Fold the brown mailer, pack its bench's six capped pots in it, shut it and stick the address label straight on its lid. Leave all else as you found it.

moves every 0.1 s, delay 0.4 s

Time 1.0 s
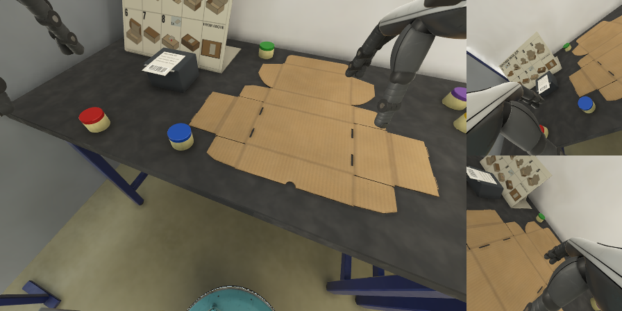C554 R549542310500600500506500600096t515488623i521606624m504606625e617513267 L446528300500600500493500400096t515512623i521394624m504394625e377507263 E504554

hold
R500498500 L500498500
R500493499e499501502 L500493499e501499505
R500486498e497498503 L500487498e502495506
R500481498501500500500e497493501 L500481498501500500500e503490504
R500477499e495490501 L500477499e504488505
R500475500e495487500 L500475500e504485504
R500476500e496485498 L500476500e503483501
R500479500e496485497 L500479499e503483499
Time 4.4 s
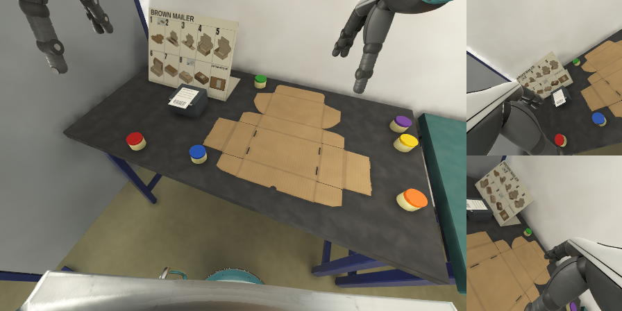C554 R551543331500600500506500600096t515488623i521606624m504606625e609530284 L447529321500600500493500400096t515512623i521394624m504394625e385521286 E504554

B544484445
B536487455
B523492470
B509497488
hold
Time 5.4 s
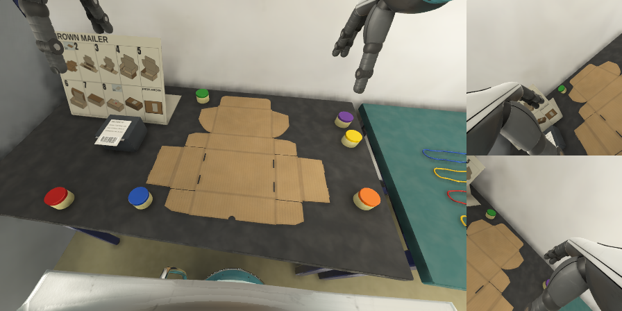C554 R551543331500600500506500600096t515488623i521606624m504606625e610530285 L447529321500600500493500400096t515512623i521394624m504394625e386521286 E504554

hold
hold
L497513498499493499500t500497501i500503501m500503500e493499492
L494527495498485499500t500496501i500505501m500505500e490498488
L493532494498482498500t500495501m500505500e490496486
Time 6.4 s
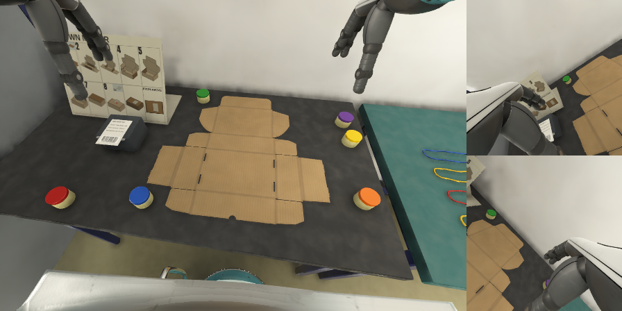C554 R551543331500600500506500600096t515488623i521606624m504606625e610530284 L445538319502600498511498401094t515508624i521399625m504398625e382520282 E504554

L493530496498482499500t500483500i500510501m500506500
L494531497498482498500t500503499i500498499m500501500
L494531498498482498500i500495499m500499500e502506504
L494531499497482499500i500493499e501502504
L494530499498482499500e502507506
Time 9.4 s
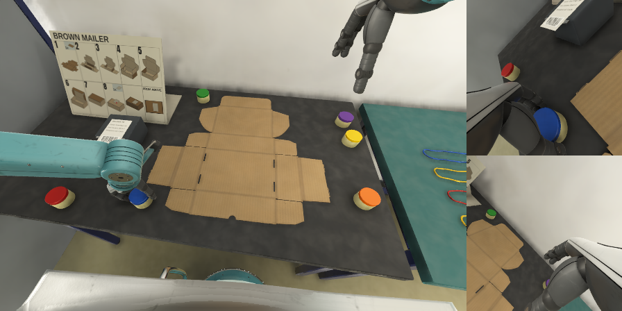C554 R551543331500600500506500600096t515488623i521606624m504606625e610530284 L431630307520598496597479486064t515492624i521411626m504413625e384548285 E504554

Lt500501500i500504500m500501500
Li500505500
Li500505500m500499500
Li500501500
Lt500493500i500502500m500502500
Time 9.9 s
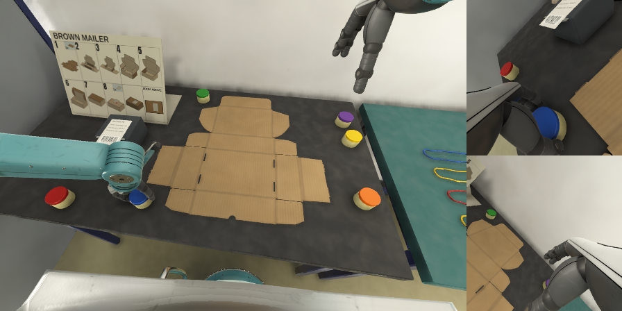C554 R551543331500600500506500600096t515488623i521606624m504606625e610530284 L431630307520598497597479486054t515487624i521417626m504419625e384549285 E504554

Lt501486499i500506499m500505499
Lt501482498i500510499m500506499
Lt501485498
Lt501484498i500512499m500507499
hold
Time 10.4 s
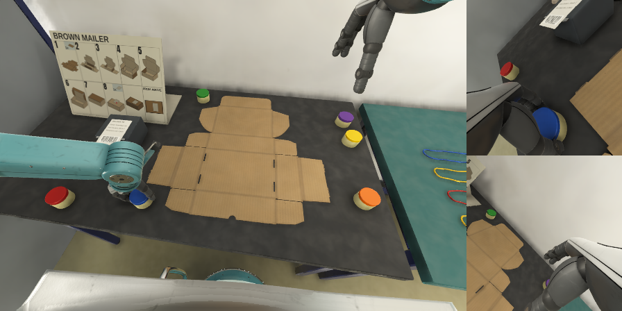C554 R551543331500600500506500600096t515488623i521606624m504606625e610530284 L431630307520598497597479486053t515488624i521420626m504419625e384549285 E504554

Li499511498
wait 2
L500477500
L497455501
L484454506
L471465513
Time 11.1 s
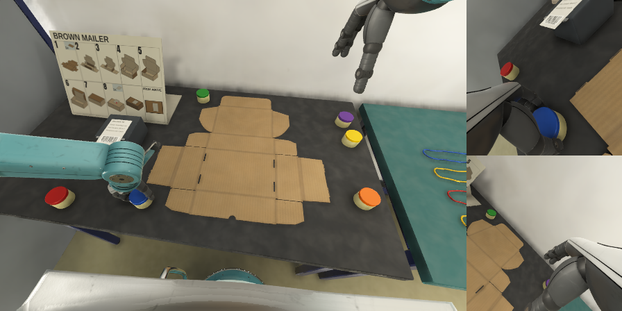C554 R551543331500600500506500600096t515488623i521606624m504606625e610530284 L431630307520598497597479486050t515486624i521421626m504421625e384549285 E504554

L459481519
L452493522e481490470
L449499522
L450500523
L450500523
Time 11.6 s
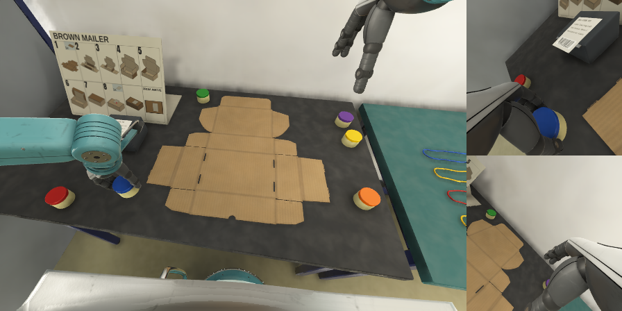C554 R551543331500600500506500600096t515488623i521606624m504606625e610530284 L425613310520598497597479486050t515486624i521421625m504421625e377541278 E504554

L450500523
L450504522
L454511520
L469528514
L485542507e505509511
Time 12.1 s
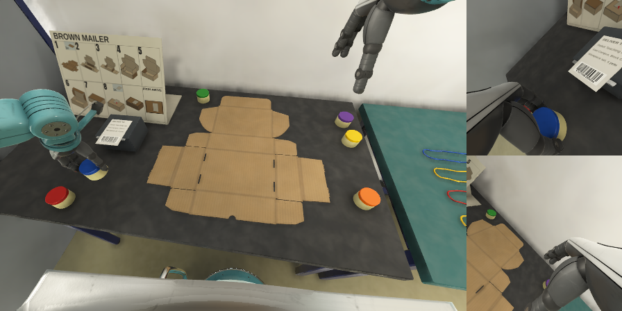C554 R551543331500600500506500600096t515488623i521606624m504606625e610530284 L398611322521598496597479486050t515486624i521421625m504421625e370538265 E504554

L496540503e506506513
L500528501e505506510
L501514500501500500500
hold
hold
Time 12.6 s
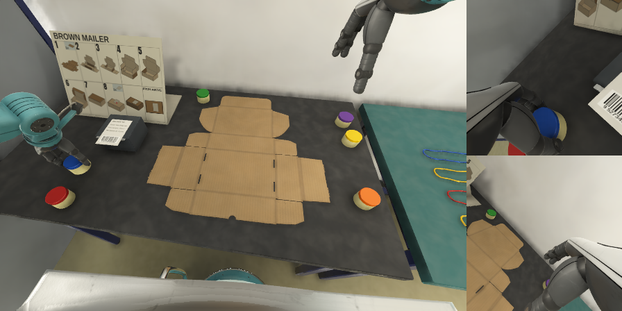C554 R551543331500600500506500600096t515488623i521606624m504606625e610530284 L379622330521598496597479486050t515486624i521421625m504421625e370541265 E504554

hold
Lt500492499i500505499m500503499
Lt500501500i500501500m500501500
Li500499500m500499500
Lt500501500i500498500m500498500
Lt500501500i500498500m500497500
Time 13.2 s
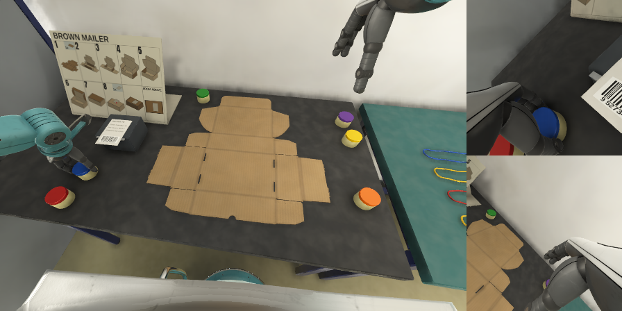C554 R551543331500600500506500600096t515488623i521606624m504606625e610530284 L379630330521598497597479486050t515486624i521421625m504421625e372542268 E504554

Lt500502500i500497500m500497500
Lt500508500i500492500m500492500
Lt500509500i500491500m500492500
hold
hold
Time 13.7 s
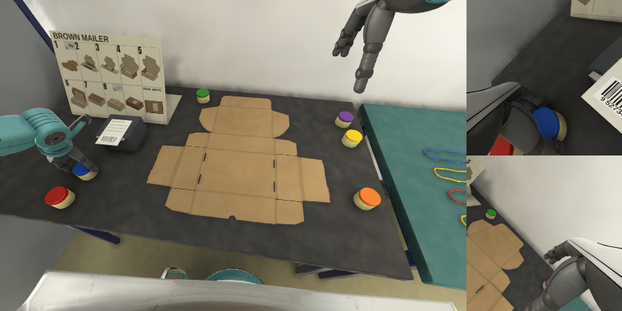C554 R551543331500600500506500600096t515488623i521606624m504606625e610530284 L379630330521598497597479486054t515488624i521419625m504419625e372542268 E504554

Lm500499500
hold
hold
hold
hold
hold
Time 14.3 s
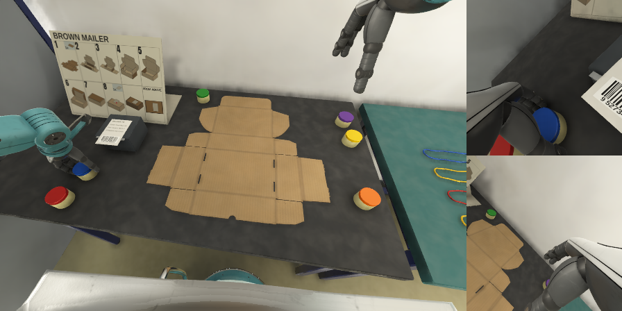C554 R551543331500600500506500600096t515488623i521606624m504606625e610530284 L379630330521598497597479486073t515497624i521409625m504410625e372542268 E504554

L500489500
L500469500
L500454500
L500450500
L501450500
L500450500
L500462500
L500482500
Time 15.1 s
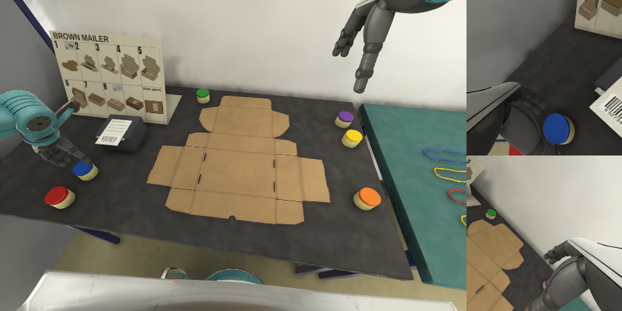C554 R551543331500600500506500600096t515488623i521606624m504606625e610530284 L379615331520598497597479486073t515498624i521409625m504410625e370540264 E504554

L500496500
hold
hold
R503512503499500500500t500505501i500495501m500494500e505499495 L512502505500508500500t500495500i500506500m500506500
R505525506498501500500t500511501i500489501m500489500e509503492 L524504510500515500500t500489500i500512500m500511500
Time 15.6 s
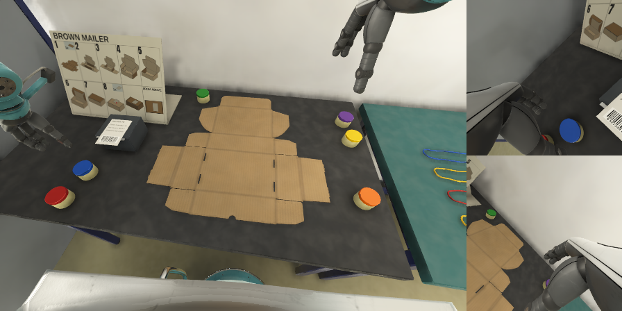C554 R551543331500600500506500600096t515488623i521606624m504606625e609530284 L379597330521598497597479486073t515498624i521409625m504410625e368536260 E504554

R507530507497501501500t500511501i500488501m500488500 L529505513500518500500t500488500i500512500m500512500
R507530507497500501500t500513500i500489500m500488500 L529505513500518500500t500489500i500512500m500512500e505496513
R506529507497500500500t500512500i500489500m500488500 L528504512500518500500t500490500i500505500m500505500
R506529507498501500500t500512500i500489500m500488500 L528503511500518500500t500497500i500505500m500505500
R507530507498501500500t500512500i500489500m500488500 L528504511500518500500t500497500i500502500
R507530506497501500500t500511500i500489500m500488500 L529504512500519500500t500499500m500502500
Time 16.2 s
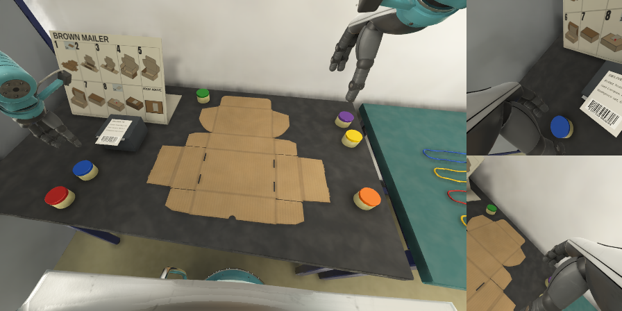C554 R552551333500600497507503600082t515498624i521595626m504596625e612532282 L387599334520598493593479469054t515488625i521420625m504419625e369536263 E504554

R506530507497501500500t500502500i500498500m500499500 L529504512500518499500t500493499i500505499m500503499
R506529507498501501500t501514498i500490499m500495499 L528505512500518499500t500499500i500501500m500501500
R507529507498501501500t500502500i500496500m500497500 L528505512500518500500i500499500m500499500
R507529507498500500500i500499500m500499500 L529504512501518500500t500502500
R506530507497500500500t501512498i500491498m500495499 L529504511501518499500m500499500
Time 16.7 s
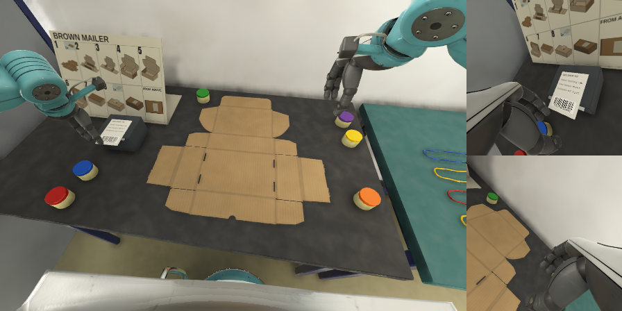C554 R556567336499600492508508599046t515516624i521578626m504577625e614540280 L402601340516598487577479439038t515480625i521427625m504427625e373535271 E504554

R506529506497501500500t499500500i500501500m500499500 L528504511500518499500e511498515
R506529506498501500500t500498500i500502500 L528504512500518500500
R507530507498501500500 L529503512500518500500
R506530507498501501500 L529504511500518500500
R506529507498500501500 L528504511501518499500
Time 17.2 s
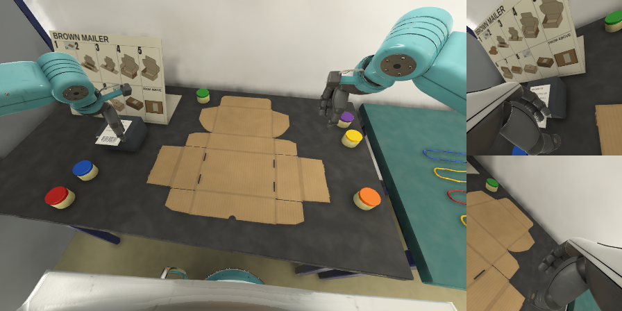C554 R559583340499599487509513599034t516523624i521571625m504574625e615547278 L417603346511598482552479417037t515479624i521428625m504427625e378536279 E504554

R506530506498500500500 L528505511501518499500
R505530505498501500500 L528505511500518500500
R504530504498501500500 L529509511500518500500e517502516
R503530503 L528514511500517500500e519504516
R502530501 L520528508500513500500e517512513
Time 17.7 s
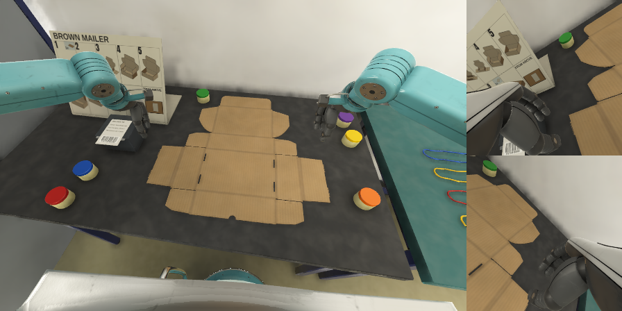C554 R563599343498598482510518598036t515522624i521572625m504573625e614554277 L432606352504598479522479405037t515479624i521427625m504427625e385536287 E504554

R500528500 L512538505500508499500e513519508
R500518500 L505529502e507514504
R500506500
hold
hold
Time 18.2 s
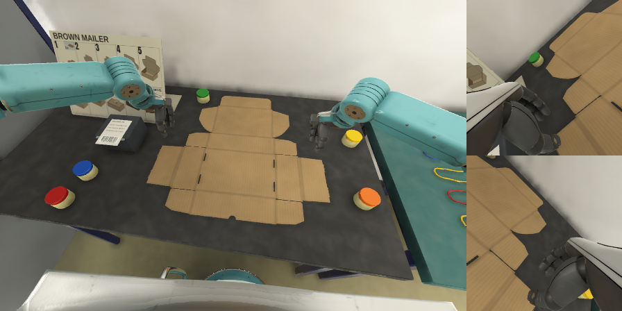C554 R565614345498598479511521597036t515522624i521573625m504573625e612560276 L446611357498598479493479403037t515479624i521427625m504427625e394539296 E504554

hold
hold
R499516498 L499517497
R499531495 L499532494
R499531496 L499531495
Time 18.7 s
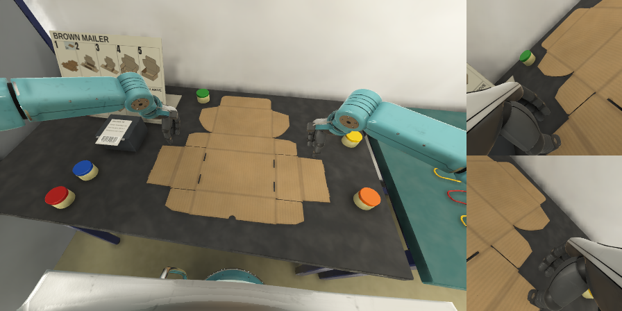C554 R565620345498598479511521597036t515522624i521573625m504573625e612562276 L448620358498598479488479403037t515479624i521427625m504427625e396543297 E504554

R499520498 L500519497
R500510498 L500509499501500500500
hold
hold
Ri500501501
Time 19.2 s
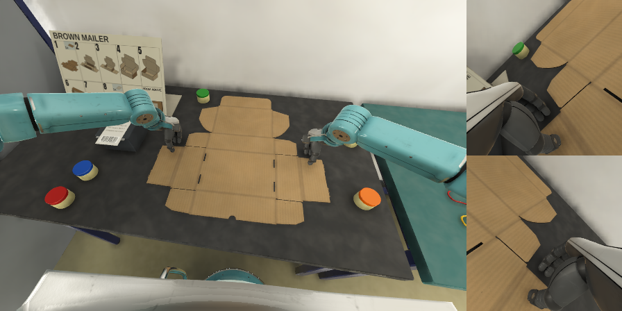C554 R564631343498598479511521597036t515522624i521573625m504573625e611566275 L447631356498598479489479403037t515479624i521427625m504427625e397548297 E504554

R500503497 L499502497i500499501
R499503489 L498501489
R498502480 L497501480i500499501
R497503475 L496501475499501501500e487496491
R497503474 L496502474e488497491
R497503474498501500500 L497502474499501500500e488499490
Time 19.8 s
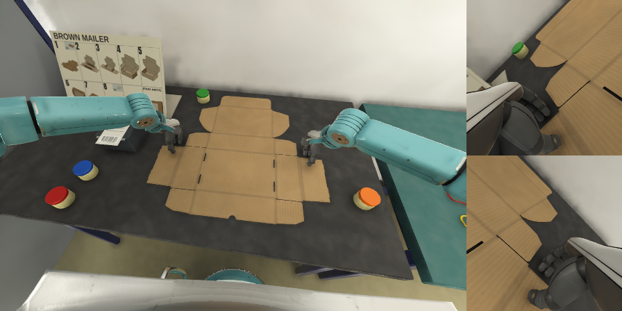C554 R564631344497598481511520597035t515521624i521572625m504573625e611567274 L447632357498598480488480403036t515479624i521428625m504428625e397549297 E504554

R498503474 L496502473e487499489
R498503475e508498491 L496502473499501500500i501501499
R497503475499501500500i500499500e507498491 L496502474i501502499
R497503474 L497502475499501501500
R497503474498501500500 L498498476499501501500i500501500
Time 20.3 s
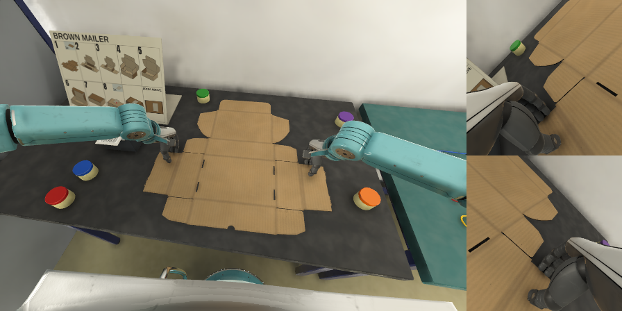C554 R563631332497598481512519597036t515521624i521573626m504573625e615567269 L446631345498598480487480403037t515479624i521426626m504427625e390548291 E504554

R498503474 L505480484500501500500
R496499476498501499500 L516462494501500500500
R491482486500501499500i501499499 L530459495503500500500i499500500
R484464499502500500500 L540464492505501499500
R471459504503500499500e487495524 L544468490507500499500e521492522
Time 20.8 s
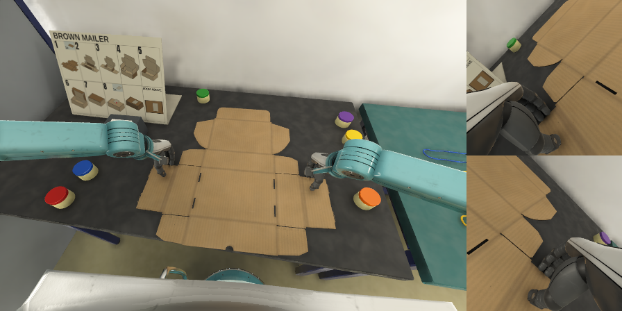C554 R561631320496598481513519597036t515521624i521573626m504573625e619566263 L444631332497598480486480403037t515479624i522428625m504427625e384547285 E504554

R460464504505500499500i499501500e476501533 L542472490506500499500e525492524
R454469503506500499500e468505536 L527483494504500499500
R456472503506500499500
R472482501
R490494500
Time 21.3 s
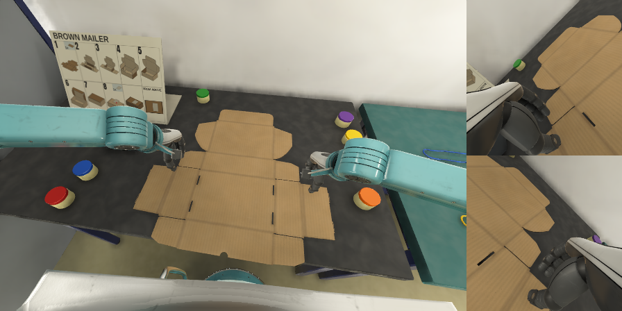C554 R556621315497598483514517597036t515521624i522572625m504573625e618565266 L458614328498599486485486402037t515479624i521428625m504427625e389542291 E504554

L501500500
hold
B499500501
B492499506
B480497514
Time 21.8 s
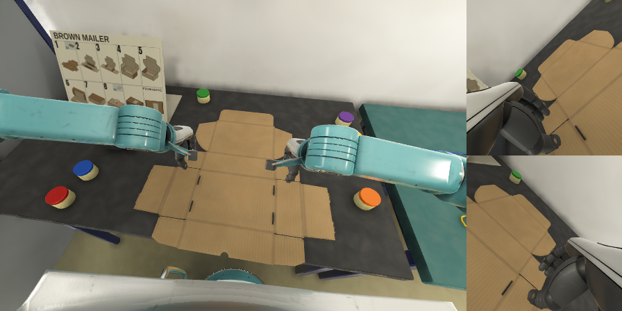C554 R537608316499600491515509599036t515521624i521573625m504573625e605567280 L467608326499600492485491401037t515479624i521428625m504427625e393541295 E504554

R500499498501500500500 B467495524
B455493533
B447492539
B442491543
B442490543
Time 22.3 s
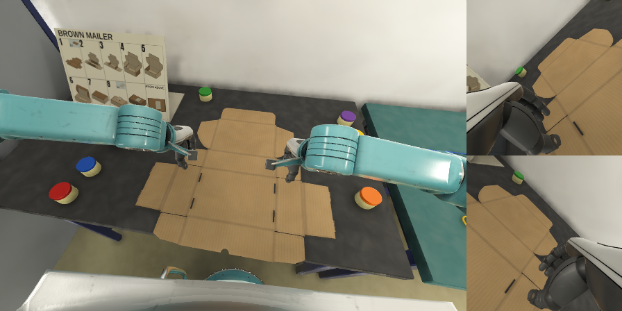C554 R537608316498600491515510598036t515521624i521573625m504573625e605567278 L467608326499600491485491402037t515479624i521428625m504427625e393541294 E504554

B445491541
B451492536
B461494530
B473496521
B486498510
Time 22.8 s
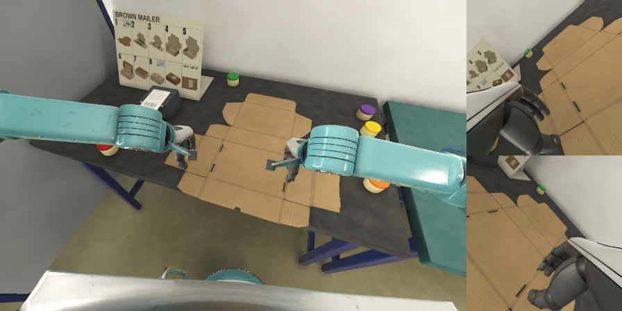C554 R537608316499600492515509599036t515521624i521573625m504573625e605567280 L467608326499600491485491401037t515479624i521428625m504427625e393541295 E504554

hold
hold
hold
hold
hold
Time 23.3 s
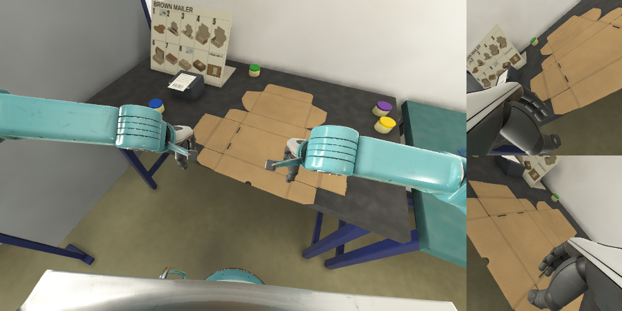C554 R537608316499600492515508599036t515521624i521573625m504573625e605567280 L467608326499600492485492401037t515479624i521428625m504427625e393541295 E504554

hold
R500500502500499500500 L502500500501501500500
R503501511498492499500 L512502498506505498500
R506503521497485499500 L524504496510509495500
R508504526497482499500 L529505495512511494500
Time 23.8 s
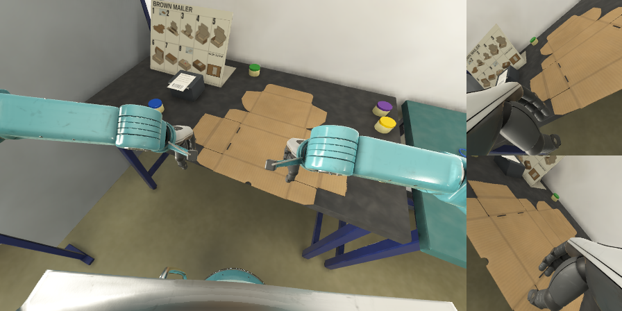C554 R537608316498600492515508599036t515521624i521573625m504573625e605567280 L467608326499600491485491401037t515479624i521428625m504427625e393541295 E504554

R508503526497482499500 L530505495513511494500
R507502526497482500500 L530505495514511494500e512516505
R507503526497482500500 L529505495514511494500e511517504
R508503526497482499500 L529506495513511494500e511518503
R508503526497482499500 L529506495513511494500e512520502
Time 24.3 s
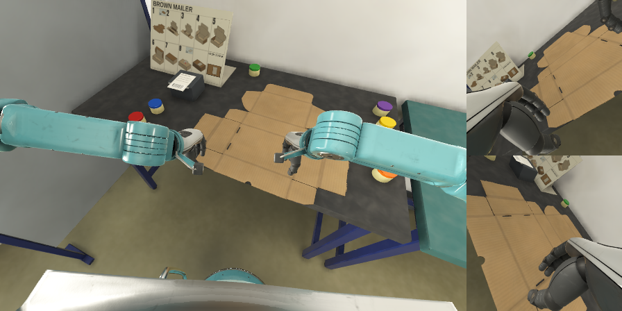C554 R539609323502599488497512599036t515521624i521573625m504573625e608564279 L476609325504600504474505404037t515479624i521428625m504427625e396546296 E504554

R508503527497482499500 L529505496514512494500e512520501
R507503526497482499500 L529506496514512494500e512520500
R507503526497482499500 L529506496513511494500e513520499
R507503526498481499500 L527505496512510494500e512518499
R508504526498481499500 L517503497508507496500
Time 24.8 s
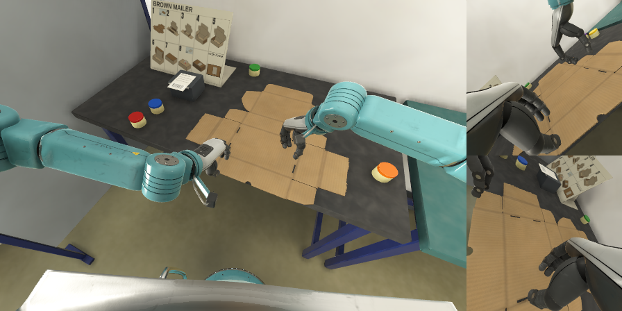C554 R543611337509598483465519592036t515521624i521573625m504573625e608560281 L492612324518595526457531415037t515479624i521428625m504427625e402555298 E504554

R507503524497483499500
R504502515498490499500
R501500505500496499500
R501500500 L500500500
hold
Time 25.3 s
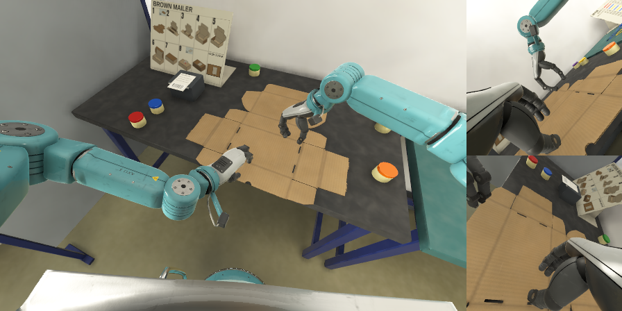C554 R547612352516597482436524573036t515521624i521573625m504573625e601558287 L507614322532585541447552433037t515479624i521428625m504427625e409564298 E504554

hold
R500500500
L500500501
hold
hold
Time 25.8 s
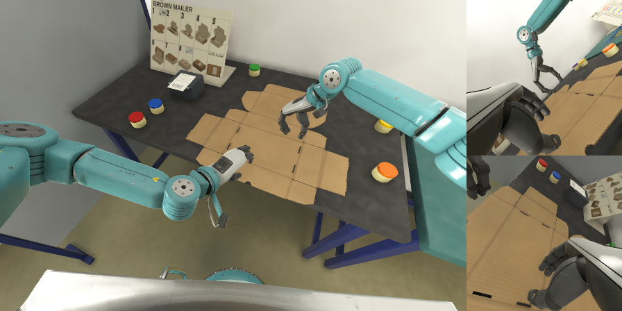C554 R549613355519596482430526566036t515521624i521573625m504573625e597557290 L507614322533585541447553434037t515479624i521428625m504427625e408564298 E504554

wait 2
Re497513497
Re492523496
Re490525495
Re488523496
Re486523496
Re485522496
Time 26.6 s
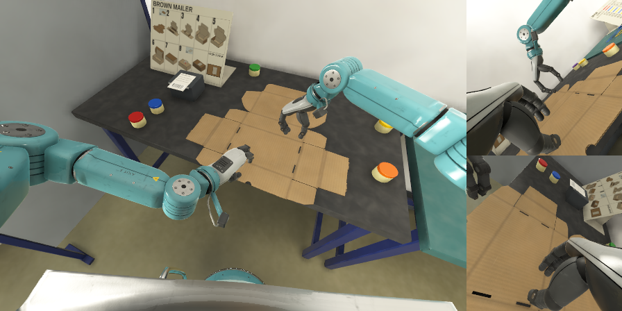C554 R549613355519597482430526567036t515521624i521573625m504573625e597559290 L507614322533585541447553434037t515479624i521428625m504427625e409564298 E504554

Re483520496
Re481519496
Re479518497
Re478517497
Re483511498
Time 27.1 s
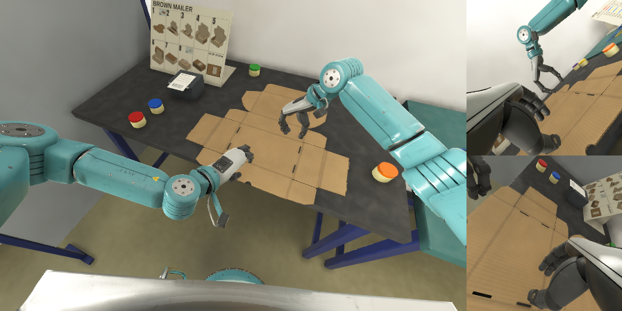C554 R549613355519597482430526567036t515521624i521573625m504573625e590572287 L507614322533585541447553434037t515479624i521428625m504427625e408564298 E504554

hold
hold
hold
hold
R500517498 L500520499
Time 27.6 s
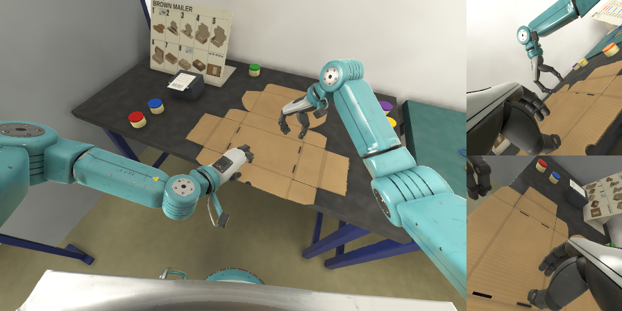C554 R549613355519597482430526567036t515521624i521573625m504573625e580580285 L507614322533585541447553434037t515479624i521428625m504427625e409564298 E504554

R500533496 L500539497501500499500e504523490
R500539496 L500547499503500497500e506528487
R500534499 L501543504505500496500e508527487
R500528499 L504529511
R500521500 L507512517502500499500
